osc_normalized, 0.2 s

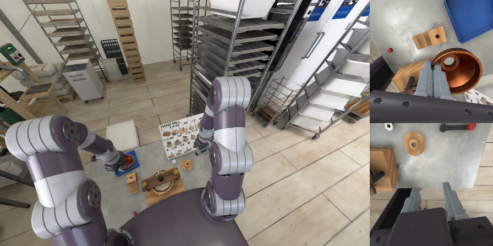R 333 -279 279, 0 0 -100, 18 -98 0, 43. L 418 183 249, 1 0 -100, 86 -52 1, 5. Base. Camera 17 -32 934, 63 -27 -73, -39 -92 0

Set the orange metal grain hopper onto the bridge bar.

[0.000, 0.000, 0.000, 0.000, 0.000, 0.000, 0.08, -0.166, -0.198, 0.194, -0.002, 0.010, -0.449, 1.00, 0.000, 0.000, 0.000]
